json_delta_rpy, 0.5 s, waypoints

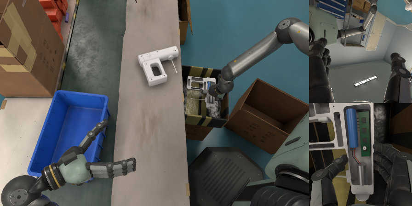R 458 -253 541, 22 -16 -96, -78 -62 -7, 49, tips 0 -34 145, 23 33 147, 0 33 146, -23 31 147. L 461 383 1120, -20 -96 -21, 97 -17 -17, 126, tips 0 76 145, 23 -74 147, 0 -74 147, -23 -74 147. Camera 293 411 1686, 29 -30 -91, -70 -71 1

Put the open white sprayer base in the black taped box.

{"right": {"position": {"x": 1.0, "y": -0.8, "z": -56.2}, "rotation": {"roll": 0.5, "pitch": -0.7, "yaw": -0.1}, "grip": 0.27, "thumb": {"thumb_x": 0.0, "thumb_y": 26.1, "thumb_z": -7.9}, "index": {"index_x": 0.0, "index_y": -16.0, "index_z": -4.0}, "middle": {"middle_x": 0.0, "middle_y": -15.0, "middle_z": -3.0}, "ring": {"ring_x": 0.0, "ring_y": -14.5, "ring_z": -3.1}}, "left": {"position": {"x": -0.2, "y": -0.2, "z": 0.1}}}
